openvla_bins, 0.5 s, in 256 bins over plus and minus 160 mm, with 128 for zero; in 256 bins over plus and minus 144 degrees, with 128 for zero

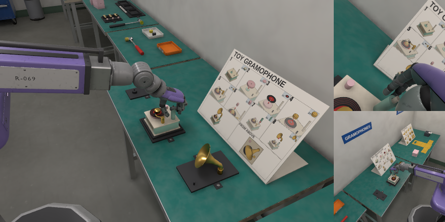R 24 3 967, 4 78 62, 91 -29 30, 32, tips 15 24 122, 24 71 123, 6 71 123, -9 31 78, -18 32 70. Base. Camera 692, -1 -79 -62

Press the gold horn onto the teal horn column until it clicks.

147 114 77 127 126 119 86 128 128 128 128 128 128 128 128 128 128 128 128 128 128 128 128 128 128
